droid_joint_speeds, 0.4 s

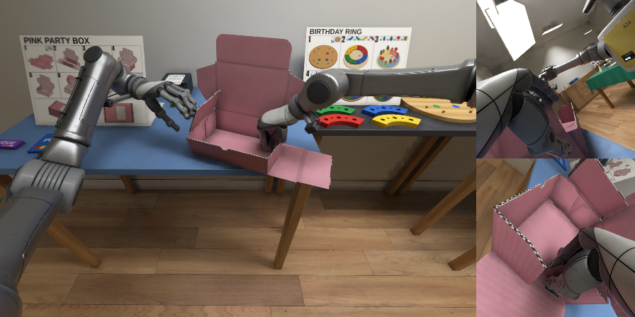R joints 93 61 -93 95 -71 39 156, 629 -100 820, 14 -7 -99, 38 92 -1, 0, tips 17 40 134, 25 55 135, 6 52 133, -11 51 129. L joints 59 36 -8 68 133 -107 -57, 623 158 916, -33 -63 -70, 32 62 -71, 70, tips 12 -8 134, 24 -94 136, 8 -94 136, -12 -95 131. Torso joints 499. Base. Head 0 41. Camera 138 1 1206, 75 0 -66, 0 -100 0

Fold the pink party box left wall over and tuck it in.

[0.00, 0.00, 0.00, 0.00, 0.00, 0.00, 0.00, 1.00, 0.000, 0.000, 0.000, 0.000, 0.000, 0.000, 0.000, 0.000, 0.000, 0.000, 0.000, 0.000, -0.04, 0.01, -0.02, 0.16, -0.22, 0.34, 0.07, 0.33, 0.000, 0.000, 0.000, 0.000, 0.000, 0.000, -0.002, 0.001, -0.001, 0.000, 0.000, 0.000, 0.000, 0.000, 0.000, 0.000, 0.00, 0.00]
